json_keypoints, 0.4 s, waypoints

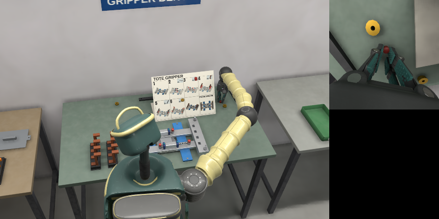R 924 -581 20, 0 -1 -100, 43 90 0, 15. Base. Camera -804 13 1568, 73 -8 -68, -9 -100 2
{"arm": {"points": [924.0, -580.1, 139.7, 916.6, -596.6, 19.8, 931.8, -565.0, 19.6]}, "base": [0.0, 0.0, 0.000]}

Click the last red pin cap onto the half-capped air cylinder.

{"arm": {"points": [924.0, -580.3, 185.3, 918.2, -593.7, 65.4, 930.5, -568.4, 65.3]}, "base": [-0.1, 0.0, 0.000]}
